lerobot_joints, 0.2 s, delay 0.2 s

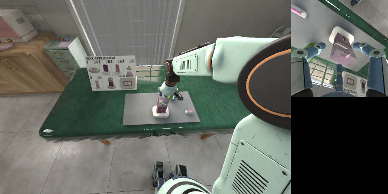R joints -18 15 104 -4 51 -80, 432 140 954, 1 1 -100, -17 98 0, 80, tips 0 -48 146, 41 24 146, -42 24 146. Torso joints 224. Base. Camera 49 220 1464, 60 8 -79, 13 -99 0
{"j1.pos": -17.6, "j2.pos": 15.4, "j3.pos": 103.8, "j4.pos": -3.7, "j5.pos": 50.9, "j6.pos": -80.4, "grip.pos": 56, "thumb_x.pos": 0.0, "thumb_y.pos": -48.1, "thumb_z.pos": 146.0, "index_x.pos": 41.3, "index_y.pos": 24.3, "index_z.pos": 146.2, "middle_x.pos": -41.7, "middle_y.pos": 24.1, "middle_z.pos": 146.4, "t1.pos": 223.7, "forward.pos": 0.0, "left.pos": 0.0, "turn_left.pos": 0.0}

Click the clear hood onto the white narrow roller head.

{"j1.pos": -17.8, "j2.pos": 13.4, "j3.pos": 102.1, "j4.pos": -3.5, "j5.pos": 54.5, "j6.pos": -80.5, "grip.pos": 77, "thumb_x.pos": 0.0, "thumb_y.pos": -63.1, "thumb_z.pos": 146.0, "index_x.pos": 54.3, "index_y.pos": 31.3, "index_z.pos": 146.2, "middle_x.pos": -54.7, "middle_y.pos": 31.1, "middle_z.pos": 146.4, "t1.pos": 223.7, "forward.pos": -0.1, "left.pos": -0.2, "turn_left.pos": 0.0}
